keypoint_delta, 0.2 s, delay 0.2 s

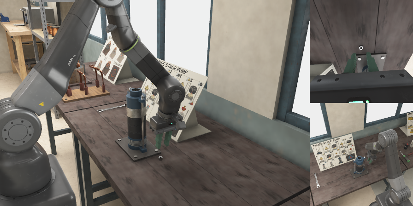R 28 531 932, -12 98 17, -84 -1 -54, 26. Base. Camera 606, 0 37 93, 100 0 0

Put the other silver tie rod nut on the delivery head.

R497533503501500500501500501 B500500500
